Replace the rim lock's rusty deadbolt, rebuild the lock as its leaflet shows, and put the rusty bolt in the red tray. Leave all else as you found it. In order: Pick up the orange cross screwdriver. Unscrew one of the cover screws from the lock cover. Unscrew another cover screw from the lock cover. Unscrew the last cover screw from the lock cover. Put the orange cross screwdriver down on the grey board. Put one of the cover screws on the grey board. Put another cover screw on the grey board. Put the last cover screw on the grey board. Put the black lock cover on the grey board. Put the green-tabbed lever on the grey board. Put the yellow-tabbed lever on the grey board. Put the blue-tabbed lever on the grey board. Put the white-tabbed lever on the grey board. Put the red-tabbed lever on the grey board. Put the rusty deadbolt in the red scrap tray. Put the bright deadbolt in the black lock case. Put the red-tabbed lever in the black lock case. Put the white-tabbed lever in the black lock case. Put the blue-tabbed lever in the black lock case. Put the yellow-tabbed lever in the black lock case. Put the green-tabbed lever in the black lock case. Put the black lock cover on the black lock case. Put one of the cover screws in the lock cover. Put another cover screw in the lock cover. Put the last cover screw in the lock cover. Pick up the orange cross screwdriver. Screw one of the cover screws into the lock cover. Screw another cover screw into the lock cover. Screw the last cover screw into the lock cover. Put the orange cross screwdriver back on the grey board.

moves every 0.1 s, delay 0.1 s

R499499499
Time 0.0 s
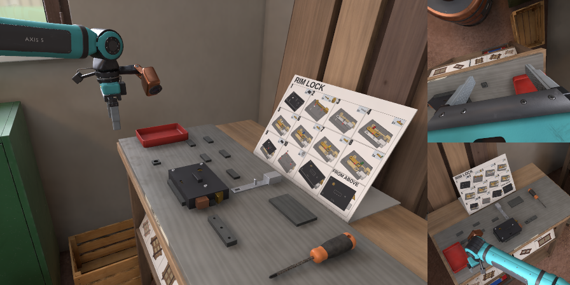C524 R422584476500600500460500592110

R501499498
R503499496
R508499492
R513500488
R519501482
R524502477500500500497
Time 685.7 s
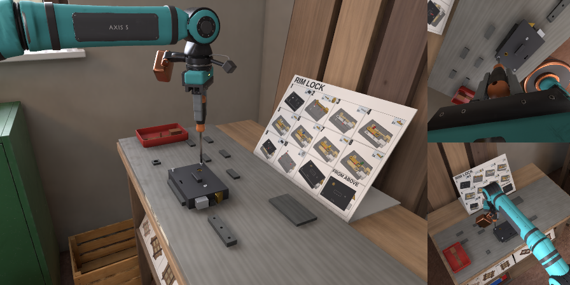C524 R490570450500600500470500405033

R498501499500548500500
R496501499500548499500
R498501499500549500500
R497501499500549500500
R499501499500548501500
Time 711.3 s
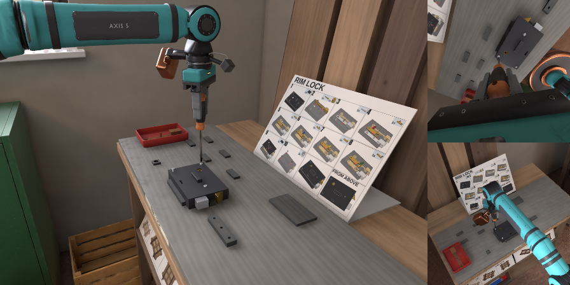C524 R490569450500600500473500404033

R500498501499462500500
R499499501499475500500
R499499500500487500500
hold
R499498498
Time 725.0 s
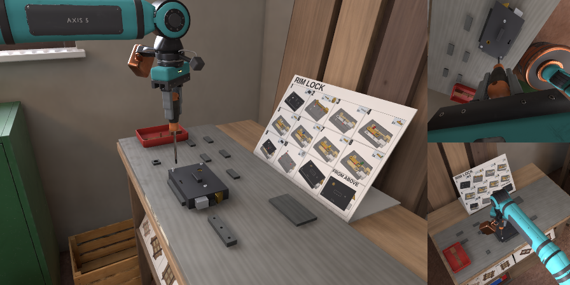C524 R472566441500600501469501405033

R495498499499466500500
R496499498500477500500
R497500499500488500500
R498502499
R499502500500498500500
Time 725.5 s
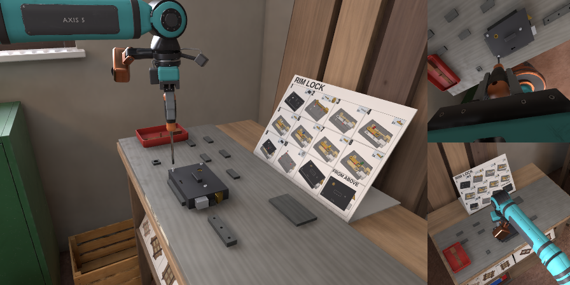C524 R471566441500600500518500402033

R499503500
hold
R499501500
hold
hold
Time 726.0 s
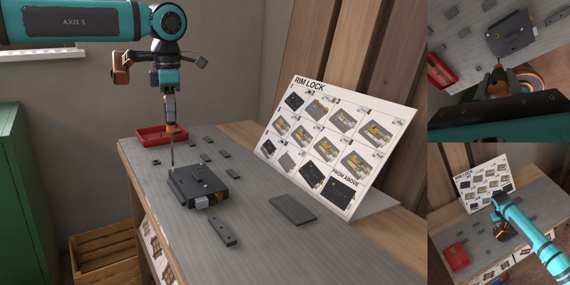C524 R471568441500600500520500402033

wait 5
R499499499
R499500499
R499501498
R499503498
R499504498
R499504499
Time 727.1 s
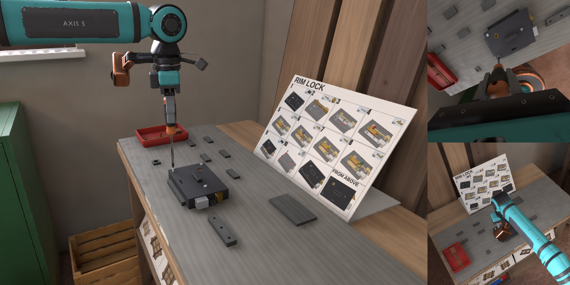C524 R471569440500600500520500402033

R499503499
R499502499
hold
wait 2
R499501499
hold
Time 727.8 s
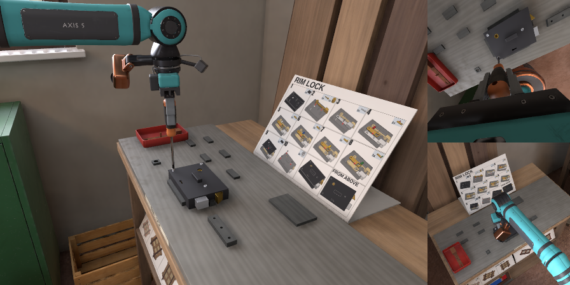C524 R471570440500600500520500402033

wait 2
R498501500499504500500
R498502500499509500500
R499502499499519501500
R499502498500528501500
R499502498500537501500
R498502498500543501500
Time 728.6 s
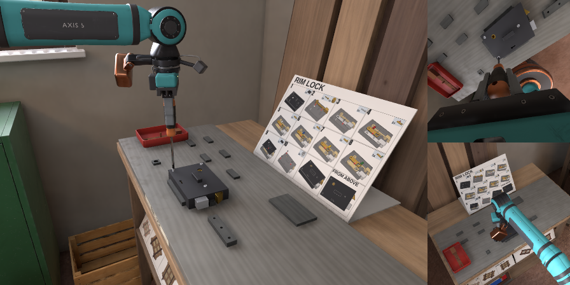C524 R471570440500600500501500400033

R498501498500547501500
R498501498500548501500
R498501500499549501500
R498501500499549501500
R498502500499548501500
